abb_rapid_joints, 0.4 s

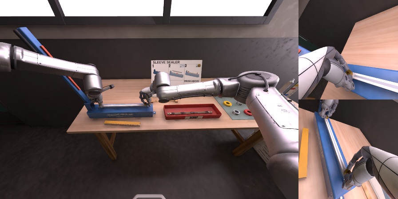R joints 82 44 -84 111 57 -51 52, 635 22 92, -1 -1 -100, 71 71 -1, 4, tips 18 37 122, 20 66 123, 7 49 68, -12 47 60. L joints 107 65 -118 103 -111 67 -70, 625 325 91, -1 1 -100, -71 -70 0, 4, tips 17 -36 122, 19 -65 123, 7 -49 68, -11 -46 60. Torso joints 699. Base. Head 0 40. Camera 143 0 547, 76 0 -65, 0 -100 0
T_ROB_R: MoveAbsJ [82.2,43.6,-84.3,111.5,57.3,-51.5,52.3], vmax, fine, tool0;
T_ROB_R: g_MoveTo 3.7;
T_ROB_R: Set_thumb [17.5,37.2,121.6];
T_ROB_R: Set_index [19.6,65.7,123.5];
T_ROB_R: Set_middle [7.2,48.6,67.6];
T_ROB_R: Set_ring [-11.5,47.0,60.2];
T_ROB_L: MoveAbsJ [106.6,65.2,-118.3,103.3,-111.2,66.8,-70.0], vmax, fine, tool0;
T_ROB_L: g_MoveTo 4.3;
T_ROB_L: Set_thumb [17.3,-36.3,122.1];
T_ROB_L: Set_index [18.5,-64.9,123.3];
T_ROB_L: Set_middle [6.7,-48.7,67.9];
T_ROB_L: Set_ring [-10.8,-46.1,60.3];
Set_torso [698.9];
Set_base [0.0,0.0,0.0];
Set_head [0.0,40.0];

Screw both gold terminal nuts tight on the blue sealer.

T_ROB_R: MoveAbsJ [80.4,35.2,-82.2,113.0,44.6,-83.9,97.5], vmax, fine, tool0;
T_ROB_R: g_MoveTo 0.0;
T_ROB_R: Set_thumb [19.5,51.0,116.9];
T_ROB_R: Set_index [21.2,51.4,116.4];
T_ROB_R: Set_middle [7.2,48.0,68.0];
T_ROB_R: Set_ring [-11.6,47.1,60.2];
T_ROB_L: MoveAbsJ [106.9,75.8,-122.5,104.8,-111.0,35.6,-113.8], vmax, fine, tool0;
T_ROB_L: g_MoveTo 0.0;
T_ROB_L: Set_thumb [18.3,-52.3,117.1];
T_ROB_L: Set_index [21.2,-50.2,116.3];
T_ROB_L: Set_middle [6.8,-49.0,68.0];
T_ROB_L: Set_ring [-10.8,-45.5,60.3];
Set_torso [700.0];
Set_base [-0.1,0.0,0.0];
